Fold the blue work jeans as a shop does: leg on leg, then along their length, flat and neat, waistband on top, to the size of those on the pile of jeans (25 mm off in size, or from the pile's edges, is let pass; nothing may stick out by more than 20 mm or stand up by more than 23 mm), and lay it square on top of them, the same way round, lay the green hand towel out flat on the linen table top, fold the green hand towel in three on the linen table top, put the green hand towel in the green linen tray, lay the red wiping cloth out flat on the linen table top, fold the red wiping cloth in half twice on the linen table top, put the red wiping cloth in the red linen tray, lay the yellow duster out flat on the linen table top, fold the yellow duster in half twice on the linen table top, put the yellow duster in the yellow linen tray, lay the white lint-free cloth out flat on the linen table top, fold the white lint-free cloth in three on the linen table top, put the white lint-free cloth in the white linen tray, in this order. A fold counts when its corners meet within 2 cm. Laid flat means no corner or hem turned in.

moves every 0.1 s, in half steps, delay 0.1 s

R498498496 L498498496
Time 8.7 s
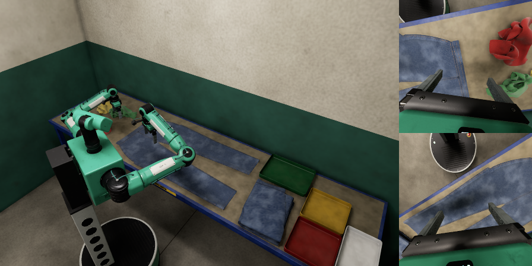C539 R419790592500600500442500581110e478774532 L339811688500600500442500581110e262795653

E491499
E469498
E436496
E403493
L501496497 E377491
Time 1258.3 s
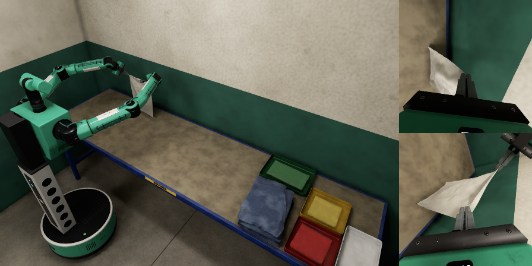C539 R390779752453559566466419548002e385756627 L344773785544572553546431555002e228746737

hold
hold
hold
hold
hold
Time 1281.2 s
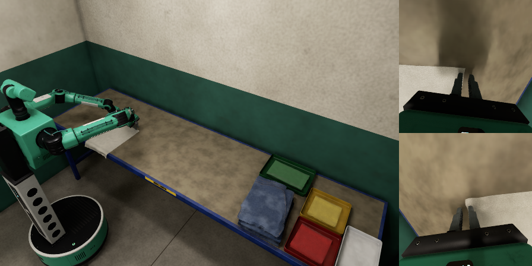C539 R366861709517594528440533427015e367766611 L320864742520594528553465577015e220785714

R497522499 L499508498
R499514498
hold
hold
hold
hold
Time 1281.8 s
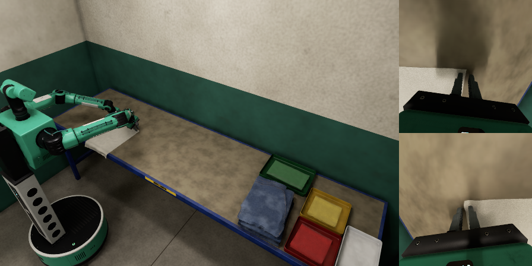C539 R366865710519594528447534422015e365768613 L320866742520594528553465577014e221786713

hold
R498498497
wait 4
R499498498
R499500498
L499500498
R500500500 L500500500
R502500503 L502500503
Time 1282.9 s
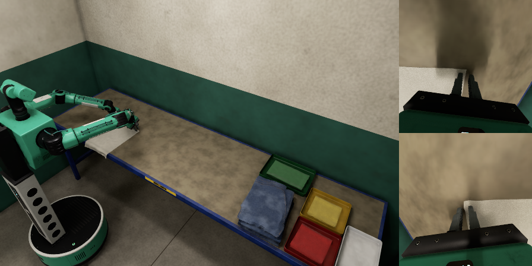C539 R366866710519594528447534422015e365768613 L320866742520594528553465577014e221786713

R505502507 L503500505
R506502508 L505498507
R507500510 L507498510
R508498512 L509498513
R509498513 L511496512
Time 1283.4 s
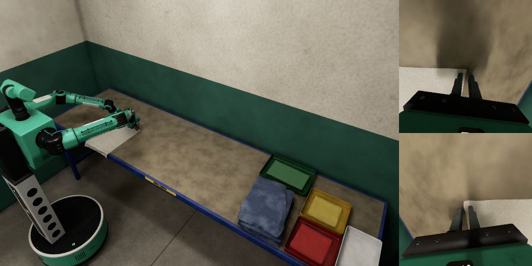C539 R367866712519594528447534422015e364770615 L321866744520594528553465577015e222787713

R508496512 L509494513
R508496512 L509494513
R509496513 L508496512
R509496513 L508498512
R509498513 L507500514
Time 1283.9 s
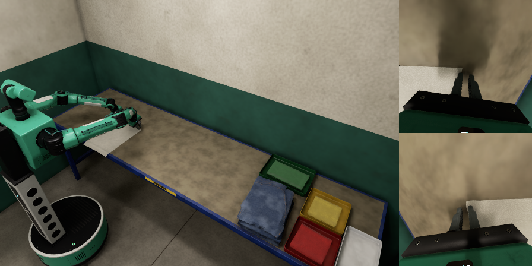C539 R370866716519594528447533422015e362772617 L324865748520594528553466577015e226787711

R509498513 L509500516
R507498514 L509500513
R507500514 L508500512
R508500512 L507500510
R506500508 L506500508
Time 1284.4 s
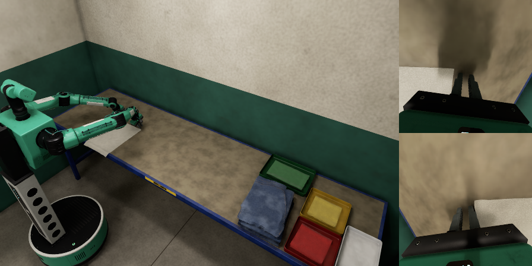C539 R373866720519594528447534422015e359775619 L327866752520594528553466577015e230789708

R505500507 L505500507
R502500503 L502500506
hold
hold
R500500500
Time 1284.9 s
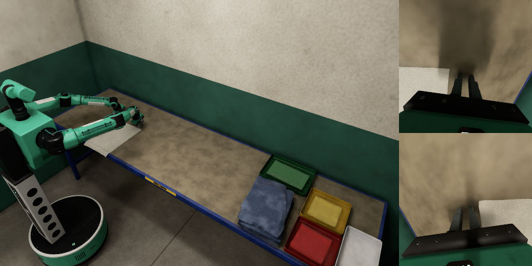C539 R374866722519594528447533422015e358777621 L328866754519594528553466577015e233789706

hold
R498494497500500500504 L497494495498500501504
R494486487497500502500 L492484488497500502500
R487474477493502505500 L484474477493500505500
R481464469492502506500 L476466468490500507500
R475468464490500507506 L471470462488498508506
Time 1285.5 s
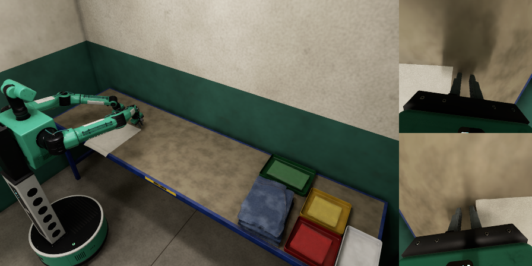C539 R372863719517596524445530422019e360775619 L326863751517595525554470579019e231788708

R472484456488500508500 L468482457488500508500
R468496454488500508504 L466494455488500508505
R469500451488500508500e513492484 L467498452488500508500
R467498452490500507505e511490488 L467500452488500508504e482498510
R469498451490500507500e511492488 L465500453487500506500e481498508
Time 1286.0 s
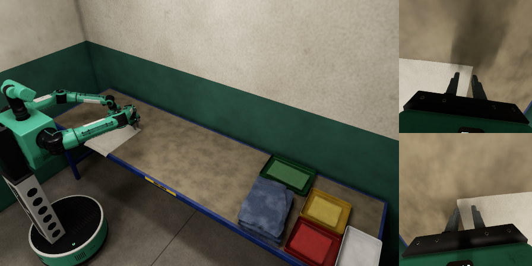C539 R365860708510598515444518419034e365770614 L318860740510598515556482581034e224785712

R468500454488500508505 L466500455490500507505
R468500454488500508500 L468500454490500507500
R467502452490500507504 L467502452488500508504
R468500454490500507500 L468500454488500508500
R469506456490500507504e507500493 L468506457490500507504
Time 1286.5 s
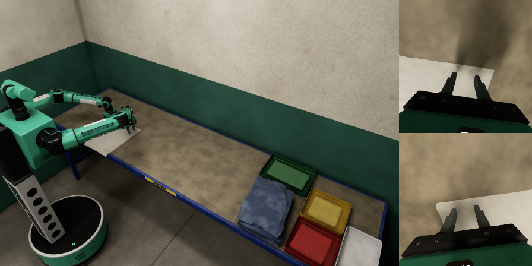C539 R356861695504600506443507418043e369767609 L309860727504600505556494582043e217785715

R471516462492500506500e503504498 L473518461493500505500
R479524470495500503500 L478524472495500503500e496512501
R487526482 L489524484e502508496
R495520489 L496518491
hold
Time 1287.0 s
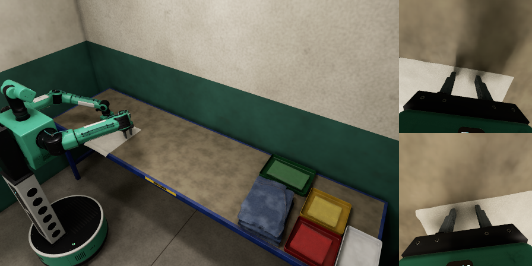C539 R351866688501600501443501418047e370768606 L304866720500600500556500583047e214787716

L496502498500500500504
hold
L499498498500500500497
hold
hold
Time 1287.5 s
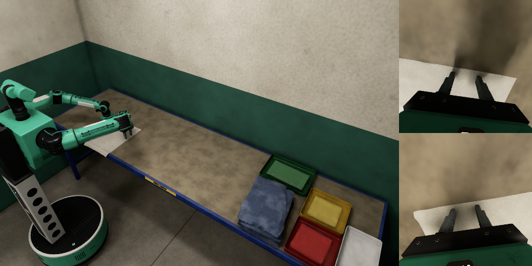C539 R351867687501600501443501418047e370768606 L304867720500600500556500583048e214788715

hold
L497498499
R497500499
L499500498
R499502498 L499502498
R500502500 L500502500
R501502502 L499500503
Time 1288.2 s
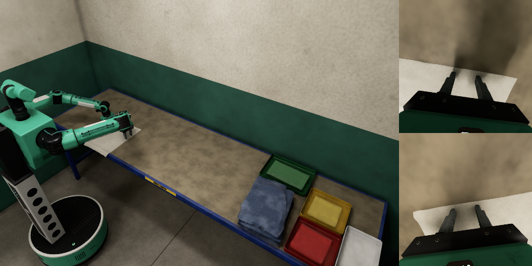C539 R351867688501600501443501418047e370768606 L304867720500600500556500583048e214788715

R502502503 L503500505
R505500507 L506502508
R506500508 L507502510
R508502512 L507502510
R509500513 L506502513
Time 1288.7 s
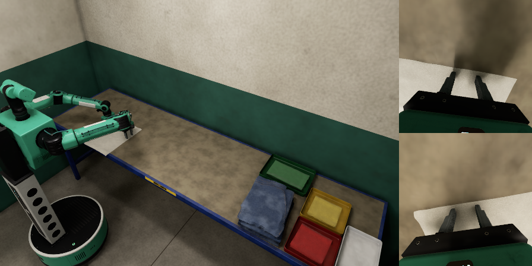C539 R353867689500600500443501418047e370769607 L306867722500600500556500583048e215789715

R509500513 L509500513
R509500516 L510500515
R509500516 L510500515
R509500513 L507500514
R508500512 L506500513
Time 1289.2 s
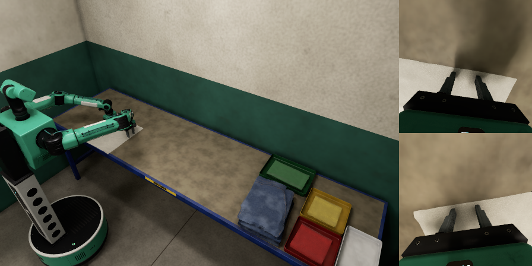C539 R355867694500600500443500418047e368771610 L309867726500600500556500583048e218789714

R508500512 L508500512
R507500510 L507500510
R505500507 L503500508
R503500505 L502500506
R502500503 L502500503
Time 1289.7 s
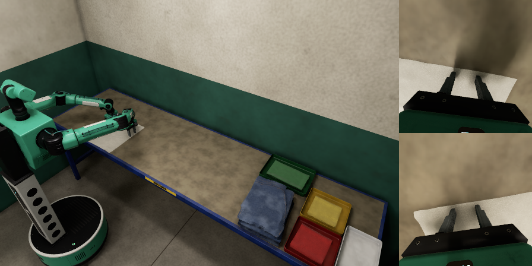C539 R357867696500600500443501418047e366772612 L310867729500600500556500583048e221789712

hold
hold
hold
R498490501 L499490498
R498478501 L496476498
R499464498 L496462498
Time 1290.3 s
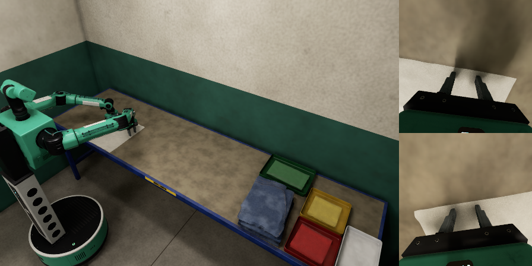C539 R358866697500600500443501418047e366773612 L311866729500600500556500583048e221789712

R501454494501498502500 L493454497
R504452492 L490452500
R503452491 L488454501
R503456491 L491454501
R505456489 L491456501
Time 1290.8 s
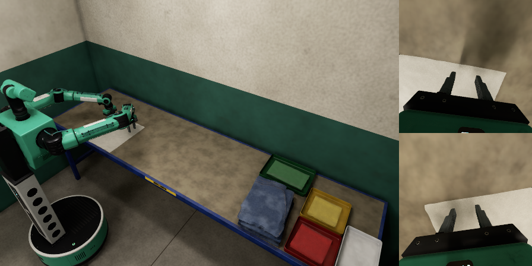C539 R359855696500600501444501417047e369767608 L309855730500600500557500582048e218784715

R504464492e500478500 L491462501
R503472493 L493474500e499484503
R499484496 L494486499
hold
hold
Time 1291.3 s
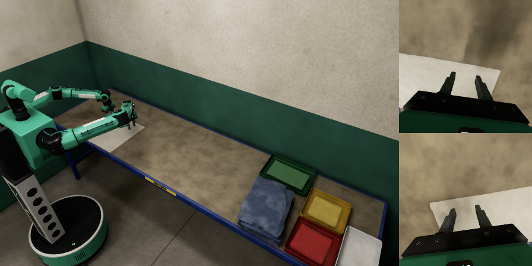C539 R360848694500600501444501417047e370761606 L308848730500600500556500583048e216779716

hold
hold
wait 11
R496516501 L501518497
R493536505 L502536496
R490546507 L505546497
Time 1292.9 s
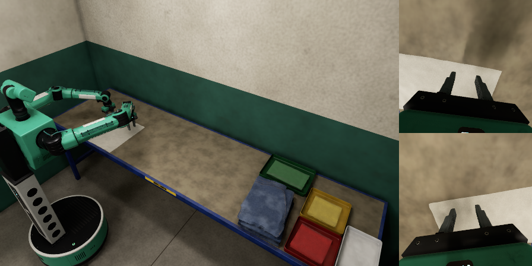C539 R359850695500600501444501417047e370762606 L308850730500600500556500583048e216780716

R490544507 L505544497
R491542504 L504544495
R491540504 L502540496
R494524502 L502524496
L501506497
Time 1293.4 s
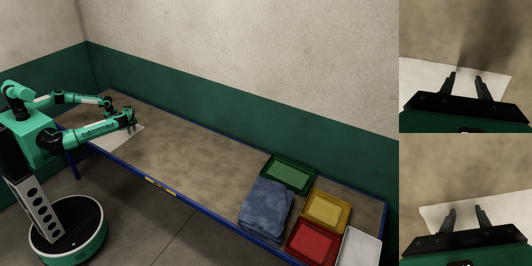C539 R357863697500600501444500417047e368770610 L309862729500600500556500583048e219787714

hold
hold
R499506498499500498500 L497508499
R501514497497502499500 L497518499
R501514497 L499518498
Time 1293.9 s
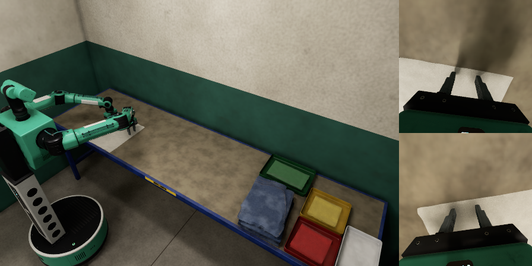C539 R357864697500600500443500418047e367771611 L309864729500600500556500583048e219788714

R501510497 L499512498
R498506497 L499506498
R499504498 L499504498
R499504498e492502510 L499504498
R499504498
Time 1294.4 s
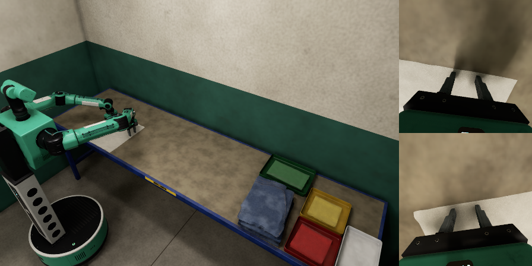C539 R358867696500600500443499418047e367773611 L310867729500600500556500583048e220790713

L496502498
hold
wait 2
R497500499
R494504499502498499500 L497504499
R496506498
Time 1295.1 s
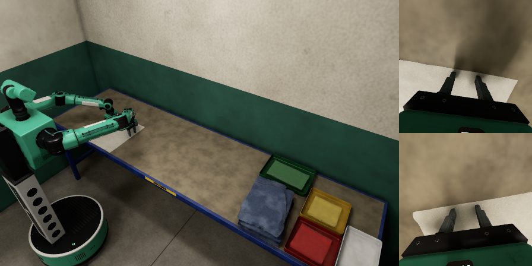C539 R357867696500600500443500418047e366773612 L309867729500600500556500583048e220790713

R498506497
L499506498
R498506497500500500495 L499506498500500500495
hold
hold
L497504499
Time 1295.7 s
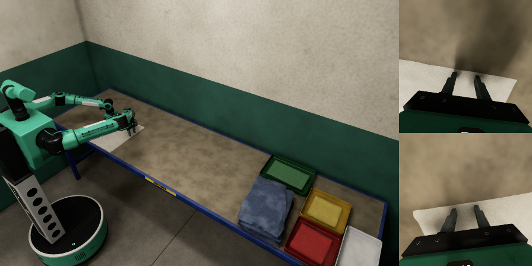C539 R357867696500600500444500417042e366773612 L309867729500600500557500582043e220790713

R499504498
L497506499
hold
L497504499
R499506498
hold
L497506499
R499504498
hold
hold
R499506498
L497504499
hold
R499504498 L497506499
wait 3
R499506498
L497504499
hold
R499504498 L497506499
hold
hold
R499506498
hold
hold
R499504498
hold
R499506498
L497504499
hold
R499504498 L497506499
hold
hold
R499506498
hold
hold
R499504498
hold
R499506498
L497504499
hold
R499504498 L497506499
hold
hold
R499506498
R499506498500500500495 L497506499500500500494
hold
hold
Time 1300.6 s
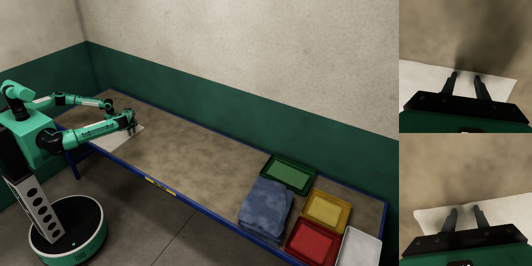C539 R357867696500600500444500417037e366773612 L309867729500600500557500582042e220791713

hold
R499504498500500500494 L497504499500500500495
hold
R499506498500500500495 L497506499500500500494
hold
